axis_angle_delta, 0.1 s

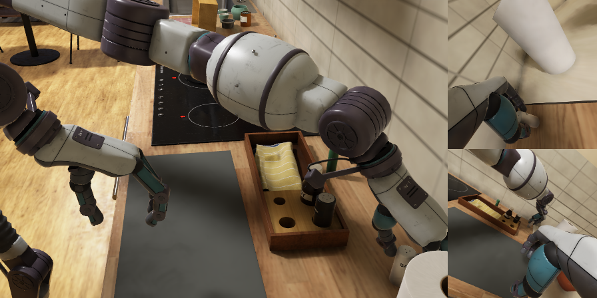R 573 -170 1053, 9 3 -100, 96 26 10, 68, tips 21 13 154, 30 102 155, 6 102 154. L 1020 -86 971, 15 22 -96, -82 57 0, 25, tips 21 -31 153, 30 -78 154, 6 -74 155. Base. Camera 840 -619 1483, -19 82 -53, 97 23 0

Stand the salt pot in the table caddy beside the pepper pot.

right position: 0.0 0.0 0.0; gripper: 6.8; thumb: 0.0 0.0 0.0; index: 0.0 0.0 0.0; middle: 0.0 0.0 0.0
left position: 0.0 0.0 0.0; gripper: 2.2; thumb: 0.0 -0.2 0.0; index: 0.0 0.0 0.0; middle: 0.0 0.4 0.0
base: 0.0 0.0 0.0
